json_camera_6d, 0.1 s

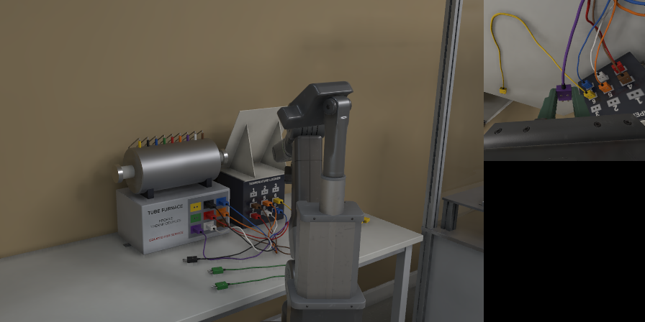R 210 120 1950, 3 72 70, -100 -4 8, 24. Base. Camera 781, 1 -97 -25
{"arm": {"position": [0.210, 0.120, 1.950], "rotation": [-0.081, 0.697, -0.713, -0.996, -0.036, 0.078], "gripper": 0.024}, "base": [0.000, 0.000, 0.000]}

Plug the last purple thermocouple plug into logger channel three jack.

{"arm": {"position": [0.202, 0.108, 1.987], "rotation": [0.176, 0.695, -0.697, -0.977, 0.039, -0.207], "gripper": 0.000}, "base": [0.000, 0.000, 0.000]}
